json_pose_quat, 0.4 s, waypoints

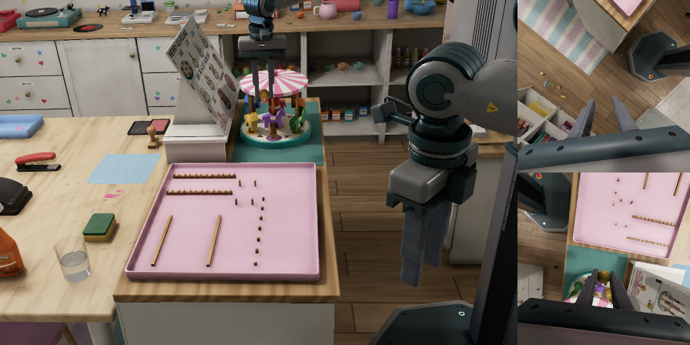R 504 -451 983, 0 0 -100, 99 -14 0, 28. L 396 473 1095, 0 0 -100, -78 -63 0, 42. Base. Camera 647 999 1570, -7 -86 -50, -99 11 -5
{"right": {"position": [0.504, -0.451, 0.983], "rotation": [0.001, -0.754, -0.657, -0.002], "gripper": 0.028}, "left": {"position": [0.396, 0.473, 1.095], "rotation": [0.000, -0.902, 0.431, -0.001], "gripper": 0.042}, "base": [0.000, 0.000, 0.000]}

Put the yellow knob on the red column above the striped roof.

{"right": {"position": [0.488, -0.544, 1.029], "rotation": [0.000, -0.469, -0.883, 0.000], "gripper": 0.000}, "left": {"rotation": [0.001, -0.902, 0.431, 0.000]}}
